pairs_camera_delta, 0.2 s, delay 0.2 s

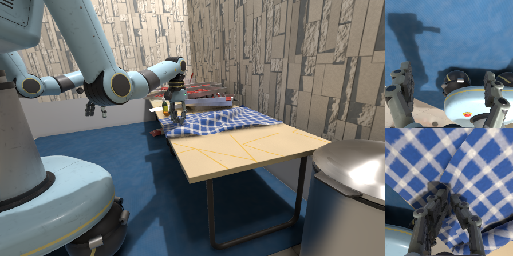R -56 -24 824, 5 94 34, 97 4 -25, 6. L -512 -60 1036, -4 99 12, 87 9 -48, 104. Camera 582, -7 -94 -32

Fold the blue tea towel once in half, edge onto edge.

R: position x=+2 y=+2 z=+0 rotation rx=-0.1 ry=+0.1 rz=+0.0 grip=-5 | L: position x=+0 y=+0 z=+0
